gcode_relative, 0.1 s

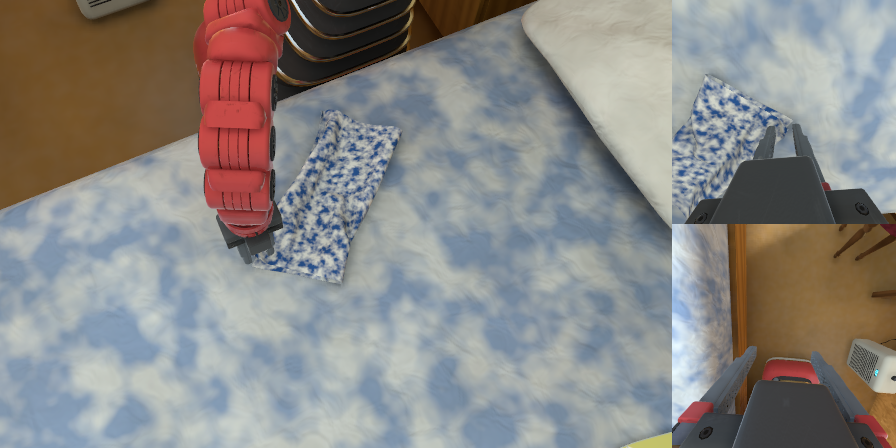R 640 102 779, 0 0 -100, 0 -100 0, 80. L 352 623 653, 0 0 -100, 100 -3 0, 24. Camera 419 997 1617, -19 -35 -92, -90 43 2

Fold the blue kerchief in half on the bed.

T2 G91 G1 X6.0 Y-6.0 Z15.7 A0.0 B0.1 C-0.4 S60.4
